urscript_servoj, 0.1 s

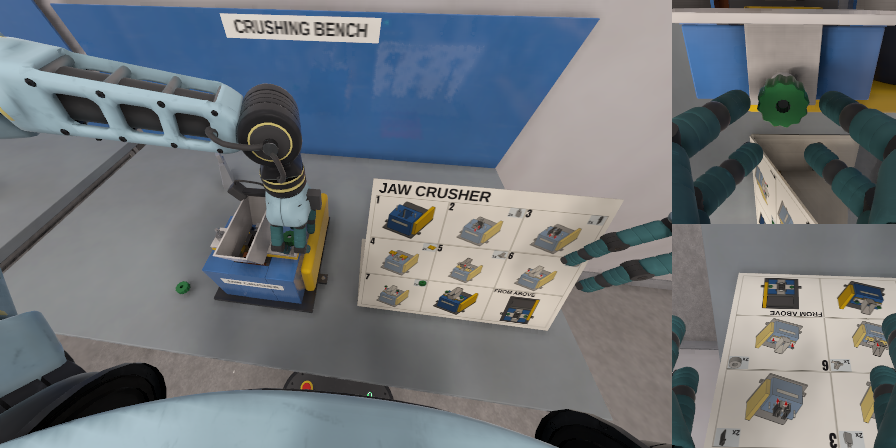R joints 90 99 -56 131 114 -115 -53, 284 -369 271, 0 0 -100, 0 100 0, 112, tips 19 -66 131, 19 66 131, -19 66 131, -19 -66 131. L joints -51 143 65 124 -64 74 74, 359 97 188, 0 -1 -100, 100 -4 0, 40, tips 18 28 132, 19 -28 132, -19 -22 130, -19 21 130. Torso joints 629. Camera 127 5 541, 60 5 -80, 9 -100 0
servoj([1.5731, 1.7280, -0.9806, 2.2824, 1.9845, -2.0085, -0.9242]) # right
rq_move(0) # right
set_thumb([0.019, -0.066, 0.131]) # right
set_index([0.019, 0.066, 0.131]) # right
set_middle([-0.019, 0.066, 0.131]) # right
set_ring([-0.019, -0.066, 0.131]) # right
servoj([-0.8838, 2.4914, 1.1341, 2.1563, -1.1090, 1.2950, 1.2841]) # left
rq_move(164) # left
set_thumb([0.018, 0.028, 0.132]) # left
set_index([0.019, -0.028, 0.132]) # left
set_middle([-0.019, -0.022, 0.130]) # left
set_ring([-0.019, 0.021, 0.130]) # left
set_torso([0.629])

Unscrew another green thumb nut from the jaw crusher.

servoj([1.5720, 1.7295, -0.9823, 2.2839, 1.9829, -2.0060, -0.9250]) # right
servoj([-0.9318, 2.4629, 1.1864, 2.1819, -1.1378, 1.3305, 0.9064]) # left
rq_move(162) # left
set_thumb([0.018, 0.029, 0.132]) # left
set_index([0.019, -0.029, 0.131]) # left
set_middle([-0.019, -0.027, 0.131]) # left
set_ring([-0.019, 0.028, 0.131]) # left
